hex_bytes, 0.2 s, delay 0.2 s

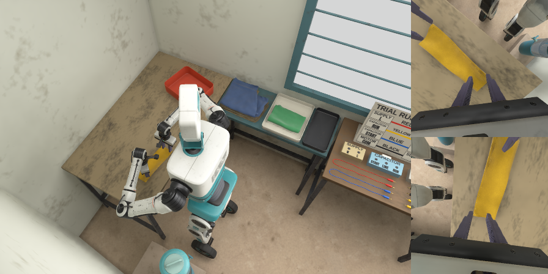R -320 1728 970, -8 100 5, -87 -9 48, 40. L -434 1724 805, -6 100 4, 30 6 -95, 40. Base. Camera 2596, -4 85 52, 100 4 0

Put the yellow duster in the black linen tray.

8138048157F17F384AB0181A7ED81C7F980F65FB0D800800800
